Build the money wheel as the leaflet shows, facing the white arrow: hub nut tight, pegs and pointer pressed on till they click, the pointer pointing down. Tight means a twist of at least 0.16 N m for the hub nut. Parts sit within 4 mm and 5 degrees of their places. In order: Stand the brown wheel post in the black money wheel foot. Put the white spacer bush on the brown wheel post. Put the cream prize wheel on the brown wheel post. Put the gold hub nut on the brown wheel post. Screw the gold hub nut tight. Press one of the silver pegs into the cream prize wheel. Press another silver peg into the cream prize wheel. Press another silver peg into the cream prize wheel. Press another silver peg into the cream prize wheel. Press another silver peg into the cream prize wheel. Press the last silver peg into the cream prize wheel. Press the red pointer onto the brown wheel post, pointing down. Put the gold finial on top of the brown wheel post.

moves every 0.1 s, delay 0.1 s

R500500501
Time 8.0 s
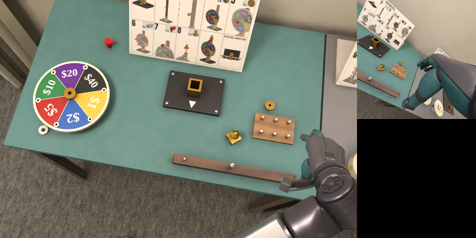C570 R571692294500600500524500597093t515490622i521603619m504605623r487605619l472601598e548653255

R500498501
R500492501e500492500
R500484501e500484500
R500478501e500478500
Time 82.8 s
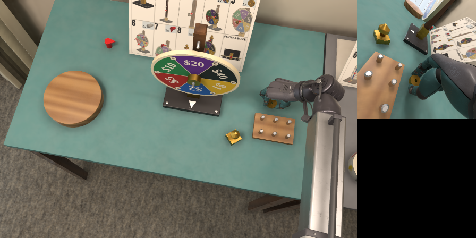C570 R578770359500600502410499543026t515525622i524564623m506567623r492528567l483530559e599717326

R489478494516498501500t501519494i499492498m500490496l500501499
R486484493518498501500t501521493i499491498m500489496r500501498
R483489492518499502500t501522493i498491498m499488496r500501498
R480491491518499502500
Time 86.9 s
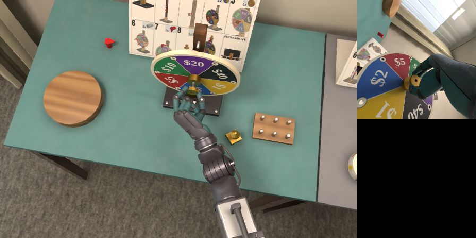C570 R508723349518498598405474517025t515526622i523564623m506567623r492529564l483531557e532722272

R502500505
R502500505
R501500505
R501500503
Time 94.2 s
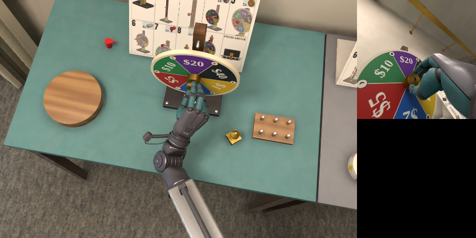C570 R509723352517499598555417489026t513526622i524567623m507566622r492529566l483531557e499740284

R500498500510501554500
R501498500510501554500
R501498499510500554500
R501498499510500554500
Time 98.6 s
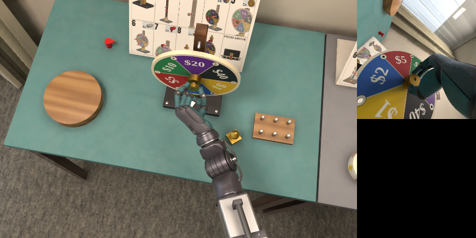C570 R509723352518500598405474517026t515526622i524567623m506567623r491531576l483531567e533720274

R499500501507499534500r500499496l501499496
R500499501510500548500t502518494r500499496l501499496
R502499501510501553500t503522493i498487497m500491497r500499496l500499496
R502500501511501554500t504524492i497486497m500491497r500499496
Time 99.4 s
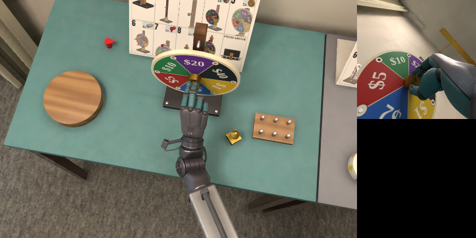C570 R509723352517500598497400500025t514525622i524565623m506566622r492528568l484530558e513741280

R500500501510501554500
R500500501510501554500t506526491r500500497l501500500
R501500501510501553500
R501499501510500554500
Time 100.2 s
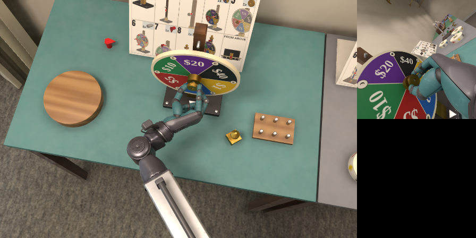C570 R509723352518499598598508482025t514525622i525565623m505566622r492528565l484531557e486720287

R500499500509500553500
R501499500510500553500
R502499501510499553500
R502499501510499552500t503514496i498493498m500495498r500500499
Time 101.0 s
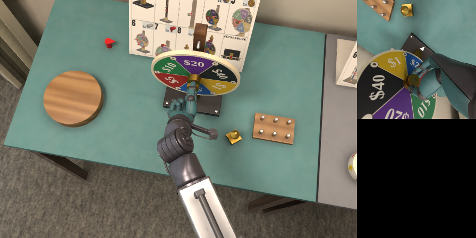C570 R509723352520500598490599502028t513525622i525568624m505568623r492528566l484531556e509695280

Rt500498500i500501500l501500500
R501500501497499487500t500495500i500508500m500503500r500500501l501500501
R502500500493500466500t501493500i499511499m501509500r500500503l500499505
R502501501490500452500t501496500m501509500r500503506l499500508
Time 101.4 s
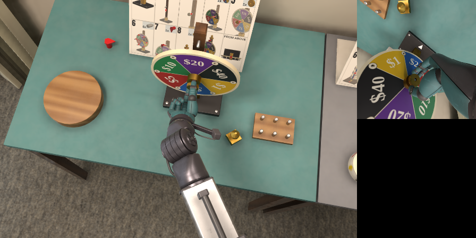C570 R509722352518500598494600501033t513522622i525570624m505570622r492528566l483531556e508694280

R500500501489500447500t501499500i499502499m501505500r500502506l499500506
R500500501490501446500m500500501r500501506l499502509
R500500501490501446500m500498500r499500505
R500500501490501446500m500498500r499501503l500502505
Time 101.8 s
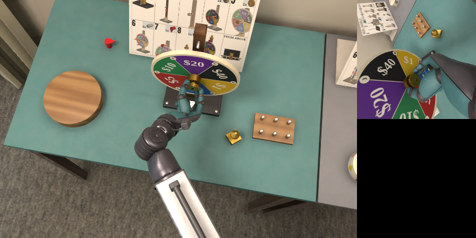C570 R509723352518500598565575488044t514519622i524577623m506578623r492530573l482531565e492702285

R500500500490501446500r500501502
R501501500490501446500r500501501l500501502
R501501500491501446500
R501500501491501446500
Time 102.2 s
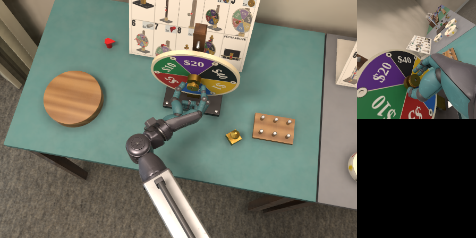C570 R509723352518501598598501482043t514519622i524577623m506576623r491531578l482532570e486720287

R501500500490500446500
R501501500490500446500
R501502500490500446500
R501502500490500446500
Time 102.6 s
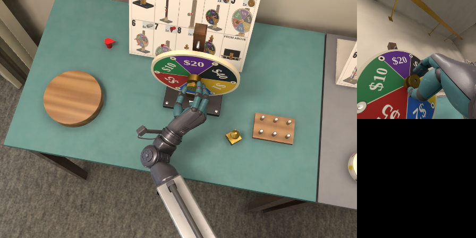C570 R509722352519500598567427488043t514519622i524577623m506576623r491532578l481532570e495737285

R501501499490499446500
R501501500490499446500
R501502500490499446500
R501502500489499446500
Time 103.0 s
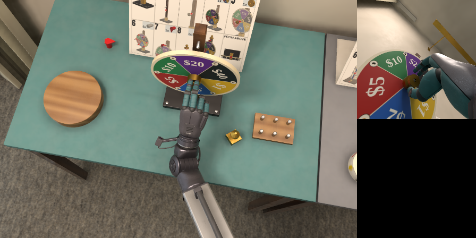C570 R509722352519499598492400501043t514519622i524577623m506576623r491532578l481533570e514741280

R501501501489499446500
R501501501489499446500t501503500i500497500m500497500
R501502500489499446500t501507500i500493500m500494500
R502501500491500458500t500510500i500491500m500491500
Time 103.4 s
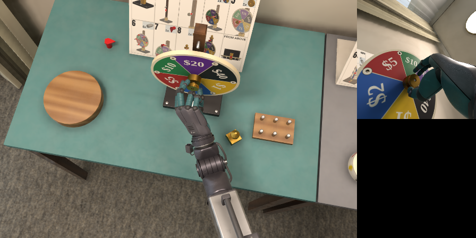C570 R509723352518499598422439514041t515519622i524576623m506575623r491532578l481533570e529729276

R503500500495500480500t500511500i500490500m500490500
R501500500t500497500i500491500m500490500
Rt500505498i499500500m500499499l501500500
Rt501517494i499497498m500496497r500499496l501499497
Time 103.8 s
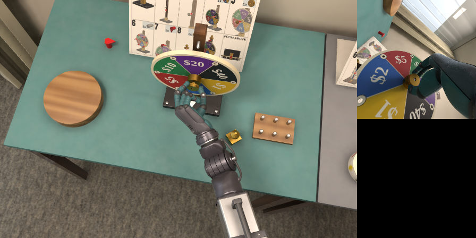C570 R509723352518500598405475517029t516524623i524567623m506567624r491532578l481533570e533720274

R501501501500500502500t502527491i499494498m500493496l502499496
R500500501504500519500i499490497m499490495r500499496
R500499500508499540500i498488498m499487496r500499496l502500496
R500499500510500551500t503523492r500499496l501500496
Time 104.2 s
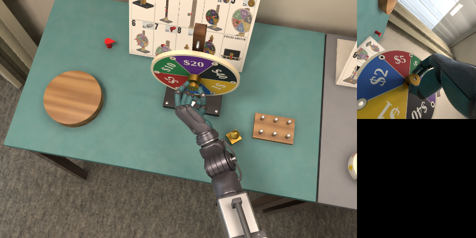C570 R509723352518500598409463516027t515527622i524568623m506568623r491531575l483531567e532723275

R501499500511501554500r500499496l501499496
R501499500511501554500t503524491m500489496r500499496l501499496
R501499500511501553500t502525491m500490496r500499496l501500496
R501499500511501554500r500499496
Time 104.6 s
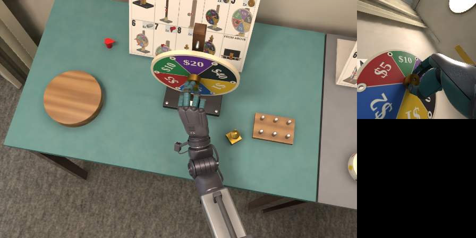C570 R509723352517500599463407507026t515526622i523567623m506566623r492529570l483531561e521738278

R501499500511501554500t502525491i499490497r500499496l500500498
R501499500511501553500r500500496l500500498
R500499500511501554500
R500499500511501554500
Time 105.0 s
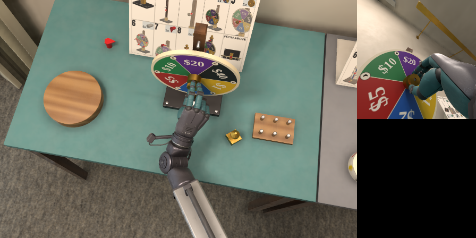C570 R509723352517499599542410492026t514526622i523567622m506566623r492528566l483531557e502741283

R500499500510501554500t505525491i499491498r500500497
R500498500510501554500
R500498500510501554500
R501498500510500554500
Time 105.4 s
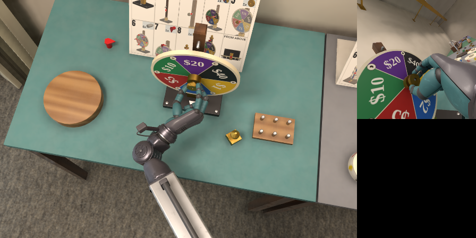C570 R509723353518499598594472482026t513526622i524567622m506567623r492528564l483531556e487728287

R501498500510500554500t507524492i498490498
R501499500510500553500
R502499500510499553500
R502498500509499553500i499487497m500488495
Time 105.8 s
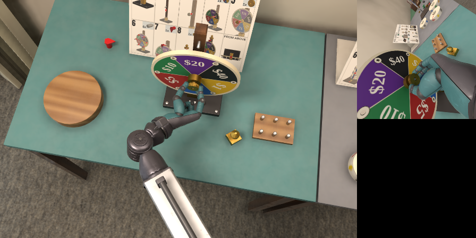C570 R509723353519499598583553485026t515527622i523569623m506568623r492528564l483531556e487709286

R502499500509499553500t503519493i499489498m500490496
R502499500510499553500t501508498i499495499m500496499r500500499
R502500500510499551500t499500500i499500500m500501500r500500501
R502500500507499534500t500499500i500501500r499500500
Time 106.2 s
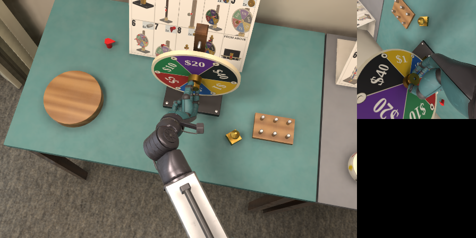C570 R509723353519500598517598497027t516527622i524569623m506568623r492528564l483531556e502696282

R502500501502499513500i500501500m500501500r500500499
R502500501500499502500t501500500i500501500r500500499
R502500501500499498500t501498500i500502500m500502500
R502501501496500481500t500493500i500506500m500506500r500500502l500500502
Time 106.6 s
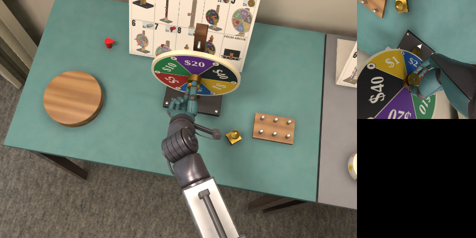C570 R509722352519500598486599503031t515525622i524571623m506570623r492528565l483531556e510694280

R502501500492500460500i500506500m500508500r500500503l500500505
R501500501490500449500t499496500i500504500m501505500r499502507l499501510
R500500501489501446500i501500500m501501500r499501506l500500506
R500500501489501446500i500499500
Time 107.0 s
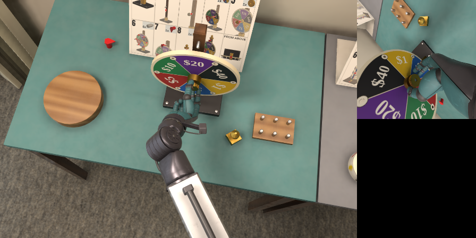C570 R509723352518500598536593494043t515519622i524577623m506577623r492529569l483531561e499697283

R501500501490501446500r500501503l500500505
R501500501490501446500r500502504
R500500500490501446500r500501503
R500500500490501446500r500501502l500501502
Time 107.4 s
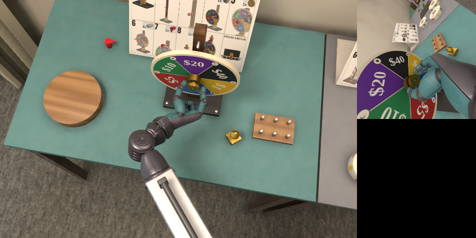C570 R509723353518500598592536483043t515519622i524576623m507576623r492530575l482531567e487712287

R500500501491500446500l500501502
R500501501491500446500r500500501
R500501501490500446500l500501502
R500500501490500446500
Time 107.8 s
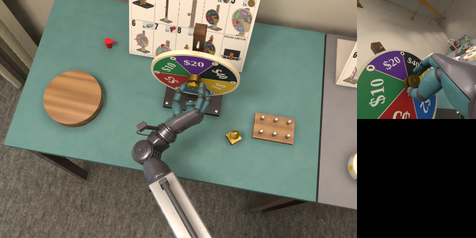C570 R509723353518500598588455484043t515519622i524576623m507576623r491531578l482532570e490731287

R501500500490500446500
R501501500490500446500
R501501500490499446500
R501501500490499446500
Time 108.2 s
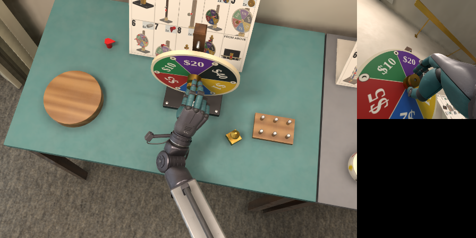C570 R509723353519500598526404495043t515519622i524576623m507576623r492531578l481532571e505741283

R500502500490499445500
R500502500489499446500
R501501500489499446500t500502500i500499500m500499500
R501501500489499446500t500505500i500495500m500495500
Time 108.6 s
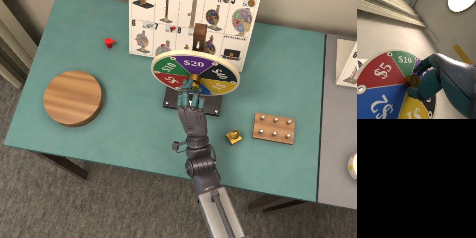C570 R509723353519499598447415509043t515519622i524576623m507576623r492531578l481532571e524736278

R502501500489499448500t500508500i500492500m500492500
R503501500492500464500t500510500i500490500m500490500
R503500500496500486500t500499500i500489500m500489500
R501500501t500502499i500497500m500498500
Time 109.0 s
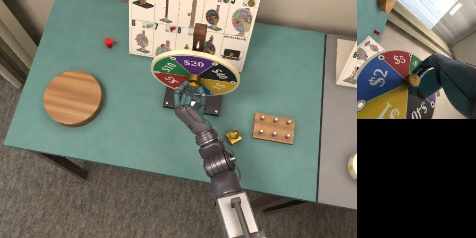C570 R509723352518499598406472517029t515525623i524569623m507569623r492531578l481532571e532721275

Rt500513496i499495499m500496498r500500497l501500498
R501501501500500501500t502525492i499493498m499493496r500499496l502499496
R500501501504500518500t502529489i498487496m499488494r500499496
R500500501508499540500i498486496m499487494r500499496l502499496
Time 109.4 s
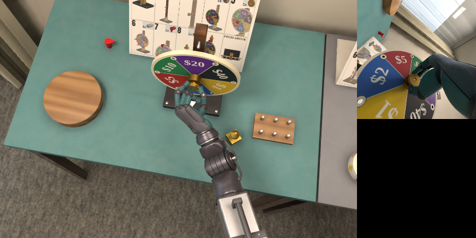C570 R509723353518500598406470517026t515526622i524567623m506567623r492531576l482532568e532723275

R501499501510500551500t504528489i498485496m500486494r500499496l502499496
R501499500511501553500m500486495r500499496l501499496
R501499500511501553500r500499496l501499496
R501500500511501554500r500499496l501500497
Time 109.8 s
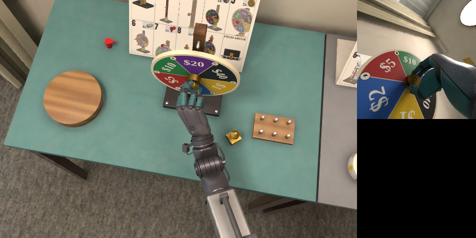C570 R509723353517500599445417510025t514526622i525566623m506566622r492530572l483530563e525735278

R501500500511501554500r500499496l501500497
R501500500511501554500r500499496
R501499501511501553500
R500499501511501554500r500500496l500501499
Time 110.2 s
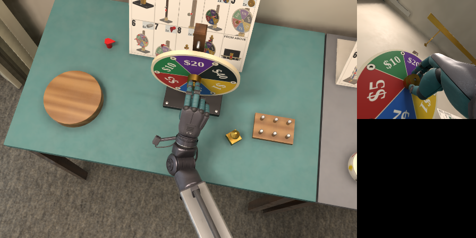C570 R509723353517500599523403496025t514526622i525566623m506566623r492528568l484530559e507742282

R500499500510501554500
R500499500510501554500
R500499501510501554500t506528489r500500497l500501500
R500499501510500554500
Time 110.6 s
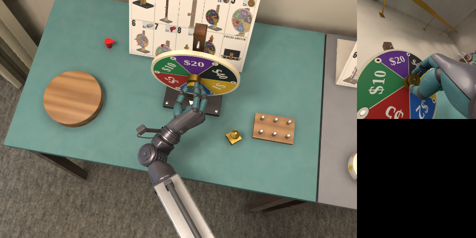C570 R509723353518499598586452484025t513526622i525566623m506566623r492528565l483531557e490733287

R501499500510500554500
R501499500510500553500
R501499500510500553500
R501498500510500553500
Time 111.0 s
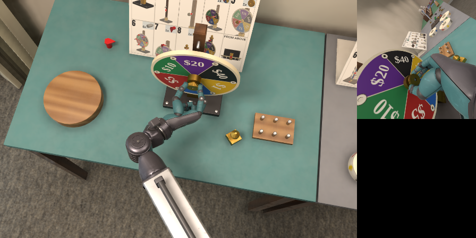C570 R509723353518499598593534483025t514526622i525566623m506566623r492528564l483531557e486714287

R501498500510499553500t507528489i496485496r499501499
R501499500510499553500t506524491i497487497m500488495
R502499500510499553500t502510497i499494499m500495498r500500499
R502499500510499552500t498500500i501499500m500501500r500499500
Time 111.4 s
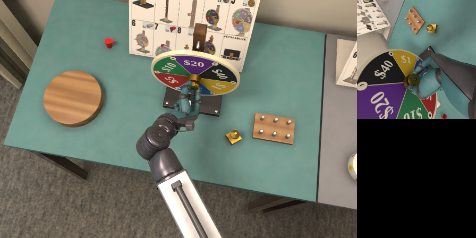C570 R509723353519499598538592493025t516527622i524567623m506567623r492529564l483531557e497698284

R502499500507499535500t498499500i500499500
R502500501502498513500t499499500i500500499
Rt500499500i499500500m500500499
R502500501500499498500t500498500i500502500m500501500
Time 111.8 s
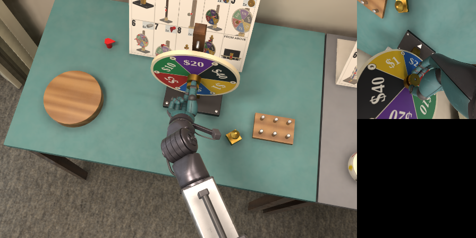C570 R509723353519500598486599503029t514525622i526568623m506569623r492528565l483531557e510694280

R501500501496500481500t501494500i499506500m500505500r500501502l500500502
R501501501492500460500t501494500i499509500m500508500r500501506l500500504
R501500501490500449500i499506500m500506500r500500506l500500509
R501500501490501446500i499502500m500502500r499502509l500500505
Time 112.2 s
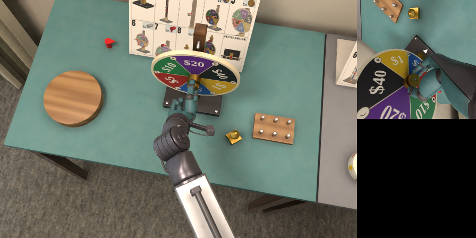C570 R509723353518500598516599497039t514520622i525574623m506574623r492529567l483531559e503696282

R501500501490501446500r499502506l500501508
R501499500490501446500r499502505
R501499500490502446500l500500504
R500500500490501446500t500501500l500501502
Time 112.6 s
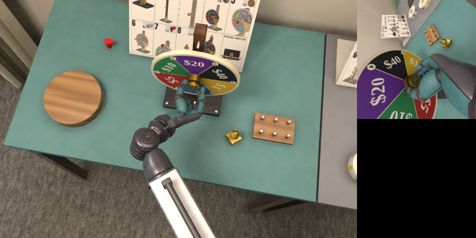C570 R509723353517500598583554485043t515518622i524577623m506576623r491531577l482532568e489708286

R500500501490501446500l500501502
R500500501490501446500
R501500501490500446500
R501500501491500446500
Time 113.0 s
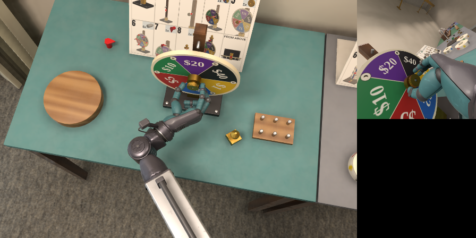C570 R509723353518501598595474482042t515519622i524576623m506576623r491531578l482532570e487727287

R501501500491500446500
R501501500490500446500
R501501500490499446500
R501501500490499445500
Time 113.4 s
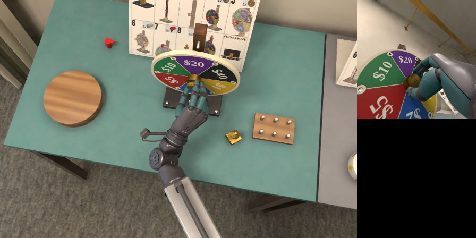C570 R509722353519500598546411491042t515519622i524576623m506576623r491531578l482532570e501740284

R501501500490499446500
R501502500489499446500
R501501500489500446500
R501501500489499446500t500501500i500497500m500498500
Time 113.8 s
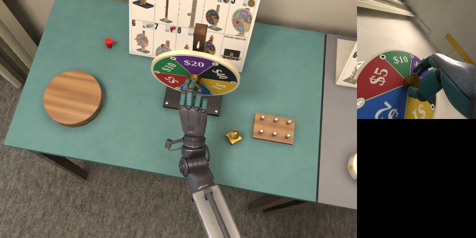C570 R509723353518500598466406506042t515519622i524576623m506576623r491531578l482532570e520738279

R501501500489499446500t500504500i500494500m500495500
R502501500489499447500t500505500i500493500m500495500
R503501500492499464500t500505500i500493500m500494500
R503500500497500486500t500499500i500493500m500494500
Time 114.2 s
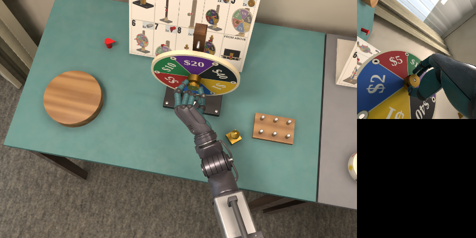C570 R509722353518499598409462517035t515522622i524571623m506572623r491531578l482532570e532723275

Ri500498500m500494500
Rm500494500
Rt500505499i499494499m500498499
R501501501501499507500t501517496i499488498m500493497r500499497l501500499
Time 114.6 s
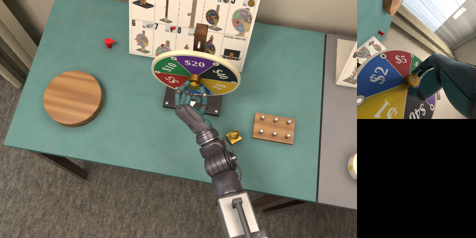C570 R509722353518499598405474517031t515521622i524568624m506566624r491531578l482532570e533720275

R501501501505499528500t503527491i498483496m500487494r500499496l501499496
R501501501509500546500t505531488i497481495m500484493
R501500501510501552500m499485493r500499496l501499496
R502500501510501553500t507531488i497481495m499484493r500499496l501500496
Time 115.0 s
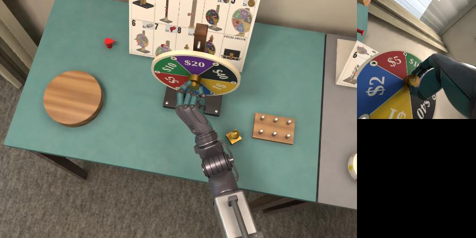C570 R509722353517500599422439513025t512525621i524565623m507565623r491530575l483531566e530729276

R501501501511501554500r500499496l501500496
R501501501511501549500m500486494r500499496l501500496
R501502501508501536500t507532487r500499496l501500496
R501502501505501524500t508532487r500499496l500500496
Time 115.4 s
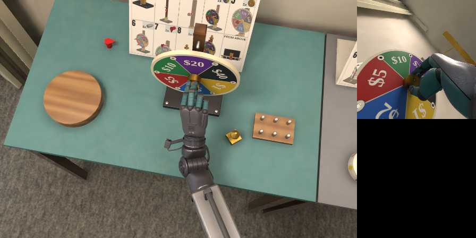C570 R510722353517499599488401501024t512524622i525564623m506563622r491529571l483531561e516740281

R501501501504501520500t509532487r500499496
R500501501503500520500r500500496
R500501501503500519500
R500501501504501519500
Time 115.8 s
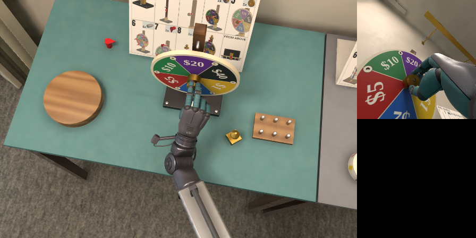C570 R510723353517499598522403495024t513524622i526564623m507564622r491528566l483531557e507741283

R499501502504501519500i495481494r500500497
R499501502503500519500
R500500501503500519500
R500500501504500519500
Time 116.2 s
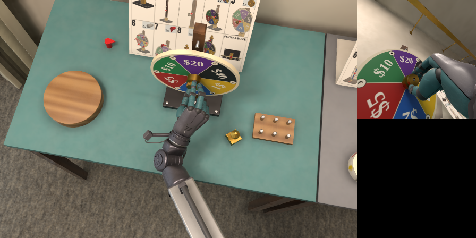C570 R510723353518499598549413490025t515525622i524565623m506563622r492528565l483531556e500740285

R500500501504500519500
R500499501504500519500i497479494m499487495r500501498
R499499501504500520500
R499499501503500520500
